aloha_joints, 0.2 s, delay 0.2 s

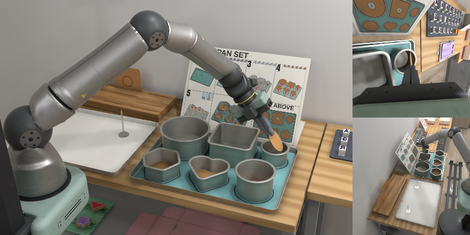R joints 48 53 16 81 -69 44 11, 525 -507 945, -1 -60 -80, 0 -80 60, 0. Torso joints 587. Base. Camera -776 -733 1736, 81 33 -49, 36 -93 -3
[0.832, 0.931, 0.285, 1.406, -1.203, 0.764, 0.191, 0.00, 0.587, 0.000, 0.000, 0.000]

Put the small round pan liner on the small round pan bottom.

[0.819, 0.972, 0.265, 1.399, -1.233, 0.740, 0.234, 0.00, 0.587, 0.000, 0.000, 0.000]
